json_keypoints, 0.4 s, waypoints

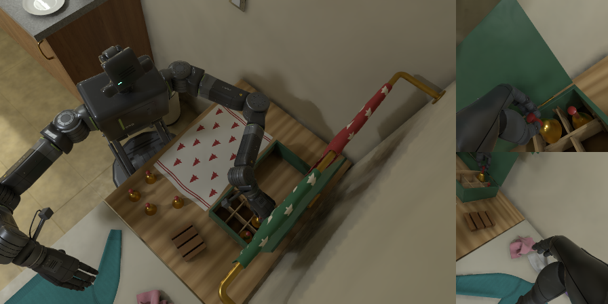R 520 -381 1062, 0 0 -100, 85 52 0, 96, tips 15 -12 123, 21 106 124, 4 106 125, -13 107 122, -28 104 102. L 679 210 902, 16 5 -99, -95 -26 -17, 4, tips 15 -36 124, 24 -54 125, 6 -56 125, -10 -43 56, -22 -42 51. Base. Camera 784 -98 2052, -32 28 -91, 54 84 7
{"right": {"points": [519.8, -381.0, 1182.5, 470.2, -411.2, 1062.5, 569.3, -350.9, 1062.5], "thumb": [15.0, -12.0, 123.1], "index": [21.1, 105.7, 124.2], "middle": [4.0, 106.3, 125.3], "ring": [-12.5, 106.8, 121.6], "little": [-28.2, 104.4, 102.2]}, "left": {"points": [659.5, 204.5, 1019.9, 667.7, 206.8, 899.6, 690.7, 213.3, 903.7], "thumb": [14.8, -35.9, 123.6], "index": [23.6, -54.1, 125.3], "middle": [6.3, -56.2, 125.2], "ring": [-10.2, -42.8, 56.0], "little": [-21.9, -41.6, 50.7]}, "base": [0.0, 0.0, 0.000]}

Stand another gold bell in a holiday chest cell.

{"right": {"points": [520.3, -380.7, 1182.2, 470.7, -410.9, 1062.3, 569.8, -350.7, 1062.2], "thumb": [14.9, -11.9, 123.1], "index": [21.1, 105.6, 124.3], "middle": [3.9, 106.2, 125.3], "ring": [-12.6, 106.7, 121.6], "little": [-28.2, 104.3, 102.2]}, "left": {"points": [662.9, 204.0, 1018.2, 672.5, 207.1, 898.2, 691.5, 212.3, 901.5], "thumb": [15.6, -46.2, 120.4], "index": [22.3, -48.6, 123.4], "middle": [5.8, -50.0, 122.8], "ring": [-10.6, -42.3, 55.6], "little": [-21.5, -41.5, 50.7]}, "base": [0.4, 0.4, 0.000]}
